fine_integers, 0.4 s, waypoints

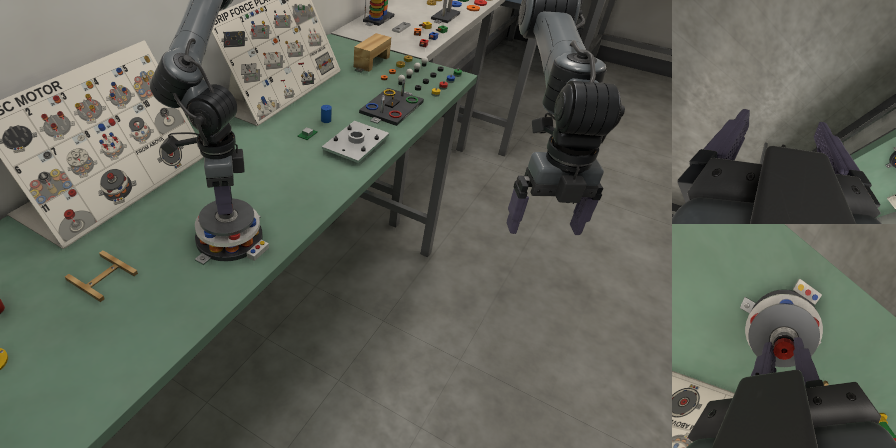R 381 -390 98, 0 0 -100, 99 16 0, 29. L 570 169 218, 0 0 -100, 0 -100 0, 94. Base. Camera 1244 -185 788, -76 2 -65, 0 100 3
38144,-38953,9751,-20319,-23943,13,2865,56997,16903,21844,31415,3,-1,9400,0,0,0

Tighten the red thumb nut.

38142,-38954,9754,-28107,-14017,23,2269,56996,16888,21844,31416,2,-1,9400,-15,-9,-3
